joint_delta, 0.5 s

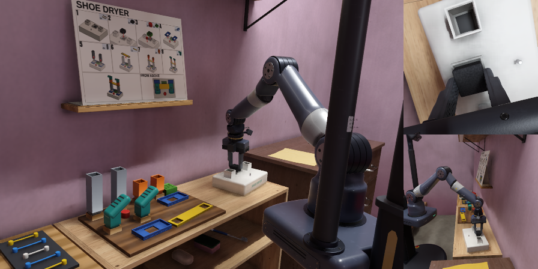R joints -1 60 61 -8 55 64, 651 -19 809, 7 -12 -99, -85 -52 0, 39. Torso joints 465. Base. Camera -557 690 1227, 89 -40 -20, -40 -92 5

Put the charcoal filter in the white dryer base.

R500512500499489502490
